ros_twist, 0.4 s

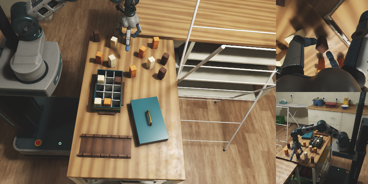R 525 319 77, 1 0 -100, 100 -3 1, 48, tips 0 -34 158, 125 0 138, 0 34 157, -124 0 138. Base. Camera 492 -594 1011, 9 49 -87, 100 0 10

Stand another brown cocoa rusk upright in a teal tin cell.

twist: {linear: {x: 0.000, y: 0.000, z: 0.000}, angular: {x: 0.00, y: 0.00, z: 0.00}}
gripper: {position: 0.030}
thumb: {thumb_x: 0.000, thumb_y: 0.027, thumb_z: 0.000}
index: {index_x: 0.005, index_y: 0.000, index_z: -0.008}
middle: {middle_x: 0.000, middle_y: -0.023, middle_z: 0.000}
ring: {ring_x: -0.005, ring_y: 0.000, ring_z: -0.005}
cmd_vel: {linear: {x: 0.000, y: 0.000}, angular: {z: 0.000}}
